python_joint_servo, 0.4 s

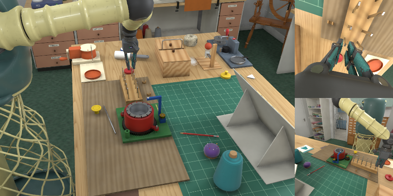R joints 100 13 58 98 -83 -60 0, 685 90 110, -1 0 -100, -98 18 0, 16. Torso joints 844. Base. Camera 218 -1276 919, 31 75 -58, 92 -38 0
arm.servo_j([1.747, 0.234, 1.009, 1.713, -1.449, -1.039, 0.003])
arm.gripper.move(0.016)
torso.move(0.844)
base.move(0.000, 0.000, 0.000)

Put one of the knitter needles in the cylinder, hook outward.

arm.servo_j([1.741, 0.230, 1.001, 1.707, -1.454, -1.030, 0.004])
